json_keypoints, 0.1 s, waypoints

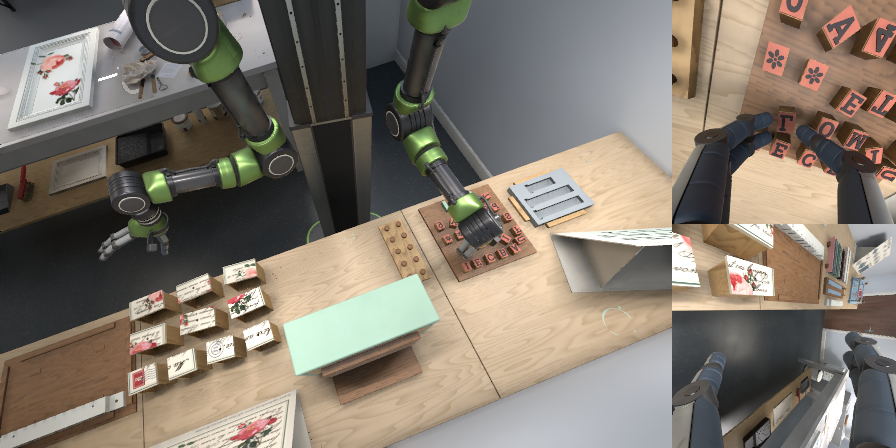R 218 -595 1082, 26 -72 -65, 22 -61 76, 126, tips 0 -75 146, 12 74 147, -12 74 147. L 317 355 911, 2 -3 -100, -45 89 -3, 26, tips 0 22 145, 12 -20 146, -12 -20 146. Base. Camera 611 -22 1799, -46 -2 -89, 15 98 -10
{"right": {"points": [186.2, -509.2, 1159.9, 201.6, -550.8, 1026.6, 233.7, -639.7, 1138.1], "thumb": [0.0, -74.9, 145.6], "index": [11.5, 73.7, 146.7], "middle": [-11.5, 73.7, 146.7]}, "left": {"points": [315.4, 358.3, 1031.3, 307.0, 375.3, 910.7, 327.5, 334.7, 912.1], "thumb": [0.0, 22.2, 145.2], "index": [11.5, -20.4, 146.4], "middle": [-11.5, -20.4, 146.4]}, "base": [0.0, 0.0, 0.000]}

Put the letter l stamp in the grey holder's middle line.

{"right": {"points": [185.6, -509.5, 1160.0, 201.0, -551.0, 1026.6, 233.7, -639.7, 1138.1], "index": [11.5, 73.6, 146.8], "middle": [-11.5, 73.6, 146.8]}, "left": {"points": [315.1, 359.8, 1018.0, 307.3, 376.2, 897.2, 327.6, 334.8, 899.0], "thumb": [0.0, 22.6, 145.7], "index": [11.5, -20.8, 146.5], "middle": [-11.5, -20.8, 146.5]}, "base": [0.0, 0.1, 0.000]}
